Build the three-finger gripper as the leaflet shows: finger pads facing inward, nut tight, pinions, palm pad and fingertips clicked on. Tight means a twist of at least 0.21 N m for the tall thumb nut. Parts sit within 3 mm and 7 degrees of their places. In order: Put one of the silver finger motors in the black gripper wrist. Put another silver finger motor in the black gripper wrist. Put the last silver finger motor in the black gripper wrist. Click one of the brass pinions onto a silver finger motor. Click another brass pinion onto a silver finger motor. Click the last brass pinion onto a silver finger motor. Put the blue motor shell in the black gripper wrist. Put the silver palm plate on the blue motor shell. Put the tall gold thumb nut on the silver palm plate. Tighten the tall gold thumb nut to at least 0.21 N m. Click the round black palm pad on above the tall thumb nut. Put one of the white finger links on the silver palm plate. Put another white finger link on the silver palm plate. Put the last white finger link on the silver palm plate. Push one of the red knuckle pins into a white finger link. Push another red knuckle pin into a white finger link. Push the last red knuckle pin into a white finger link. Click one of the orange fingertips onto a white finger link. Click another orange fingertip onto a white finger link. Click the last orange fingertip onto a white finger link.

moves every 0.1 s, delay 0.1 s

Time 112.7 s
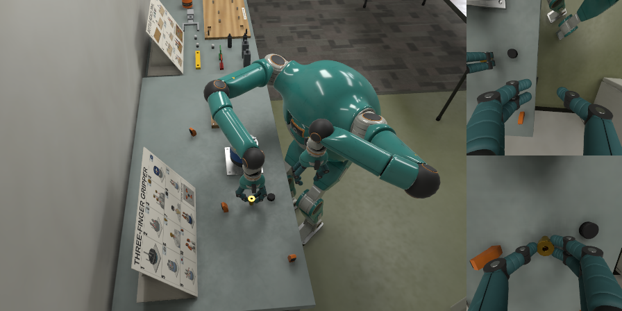C550 R517776433500600500599500512019t500482645i512517646m488518646e487706500 L567743431500600500599500512039t500529645i512472647m488472646e630694393

R500493500t500520491i500485495m500483494
R500487500t500514495i500489497m500487496
R500483500
R500485500t500515494i500488496e503489500
R500492500t500517493i500487495m500485495
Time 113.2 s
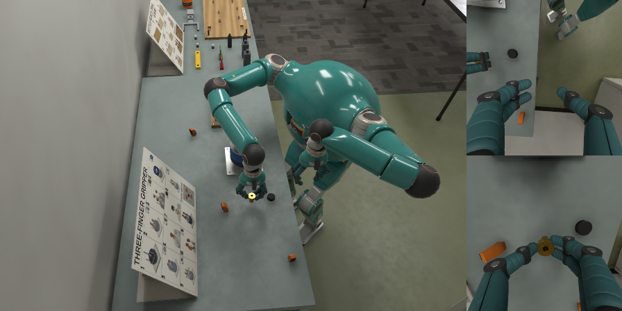C550 R517771433500600500599500512018t500482645i512517646m488518646e487704500 L567743431500600500599500512039t500529645i512472647m488472646e630694393

Rt500519492i500486494m500484494
hold
Rt500518492i500486495
R499491506500494500500i500487495m500485494
R498477517500484500500
